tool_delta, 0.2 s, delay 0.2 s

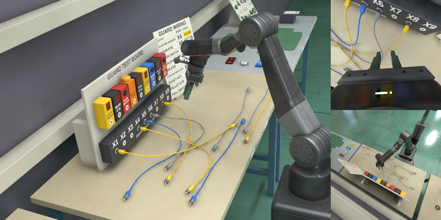R 16 764 1591, -37 93 -1, -5 -1 100, 28. Base. Camera 914, -5 46 89, 100 10 0

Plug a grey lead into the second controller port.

R473434488513500469500 B500500500
